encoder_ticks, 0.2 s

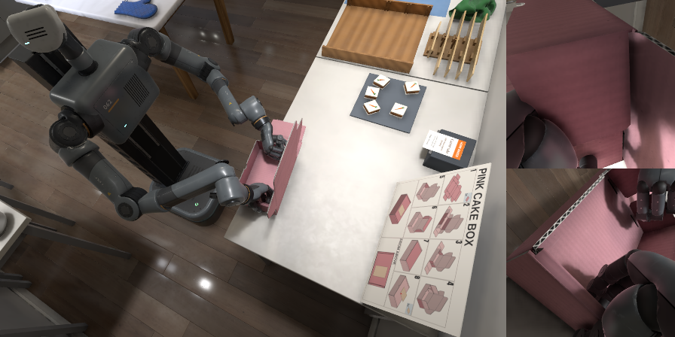R joints 47 27 -32 81 56 -80 -59, 672 -115 831, 32 -25 -91, 2 96 -26, 29, tips 17 30 124, 26 77 125, 6 75 124, -15 70 121. L joints 20 31 -32 102 26 -32 -59, 679 112 838, 87 11 -48, -13 99 -2, 0, tips 15 -33 107, 24 -47 107, 6 -47 66, -13 -42 57. Torso joints 582. Base. Camera 923 -342 1768, -33 33 -89, 89 43 -17
2581,2359,1686,2970,2682,1137,1380,29,17,30,124,26,77,125,6,75,124,-15,70,121,2271,2403,1688,3210,2349,1679,1375,0,15,-33,107,24,-47,107,6,-47,66,-13,-42,57,582,0,0,2048

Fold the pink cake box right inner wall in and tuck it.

2583,2357,1685,2963,2682,1138,1378,9,19,48,117,25,63,122,6,69,123,-15,67,120,2261,2397,1683,3199,2338,1702,1365,0,21,-55,95,23,-33,94,6,-46,65,-13,-41,58,581,0,0,2048
